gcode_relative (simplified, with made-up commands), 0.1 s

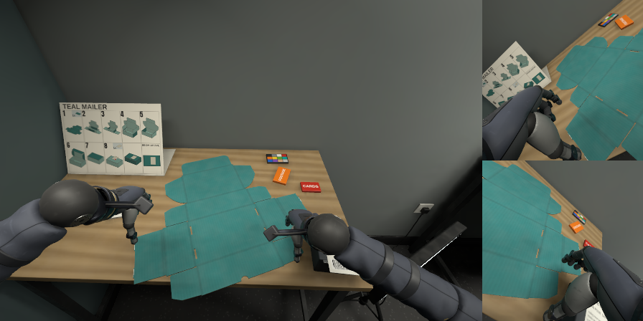R 468 -135 959, 0 0 -100, 100 4 0, 93, tips 15 -6 125, 21 100 126, 4 103 125, -12 101 122, -28 99 105. L 452 258 1054, 0 0 -100, -100 0 0, 59, tips 15 4 124, 16 -96 125, 6 -44 75, -10 -40 66, -21 -39 60. Base. Camera 135 2 1519, 77 2 -64, 3 -100 0

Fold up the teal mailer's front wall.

T1 G91 G1 X3.6 Y5.9 Z-0.6 A0.0 B0.0 C2.3 S82.5
T1 M100 (thumb) 0.0 -5.1 -1.6
T1 M100 (index) 0.0 1.3 -1.2
T1 M100 (ring) 0.0 -1.4 0.0
T1 M100 (little) 0.2 -1.5 0.3
T2 G91 G1 X1.8 Y-4.9 Z-11.0 A0.0 B-0.5 C-0.2 S43.5
T2 M100 (thumb) 0.1 -3.8 -4.0
T2 M100 (index) 0.0 5.6 -6.6
